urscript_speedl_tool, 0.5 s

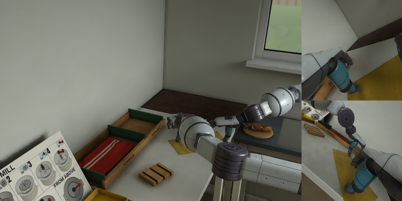R 354 925 1583, -35 93 8, -91 -36 22, 74, tips 22 10 153, 30 104 155, 5 104 154. L 148 925 1646, -10 93 34, 27 36 -90, 74, tips 22 -11 153, 30 -105 155, 6 -105 154. Base. Camera 1803, 1 41 91, 100 -1 0

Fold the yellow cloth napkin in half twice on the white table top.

speedl(in_tool([0.028, 0.001, -0.001, -0.02, -0.01, 0.26]), a=5) # right
rq_move(94) # right
set_thumb([-0.002, 0.002, -0.001]) # right
set_index([0.000, 0.000, 0.000]) # right
set_middle([0.000, 0.000, 0.000]) # right
speedl(in_tool([0.030, -0.030, 0.011, -0.01, 0.10, 0.28]), a=5) # left
rq_move(99) # left
set_thumb([0.000, 0.000, 0.000]) # left
set_index([0.000, 0.000, 0.000]) # left
set_middle([0.000, 0.000, 0.000]) # left
set_base([0.000, 0.000, 0.000])
